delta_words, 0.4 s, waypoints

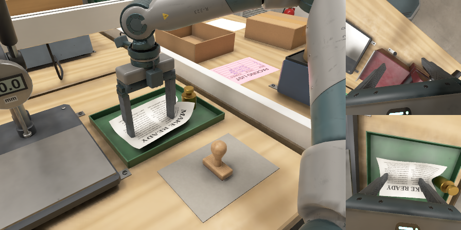R -69 393 536, 0 100 0, 80 0 60, 110. L -464 165 37, 0 100 0, -17 0 -99, 128. Camera 409, -2 57 82, 100 3 0

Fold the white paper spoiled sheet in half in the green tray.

R right 4 up 37 away 4 tipaway 0 close 2 L away 1
